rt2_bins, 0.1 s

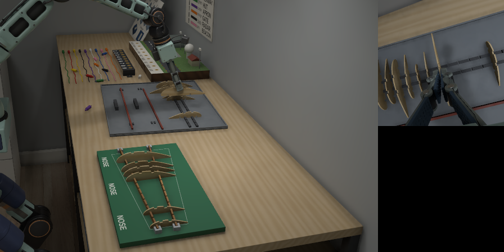R 708 165 933, 34 -1 -94, -6 -100 -1, 2. Base. Camera 250 -1455 1537, 27 87 -42, 96 -28 3

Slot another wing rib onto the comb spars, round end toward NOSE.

0 120 115 137 128 128 128 255 128 128 128
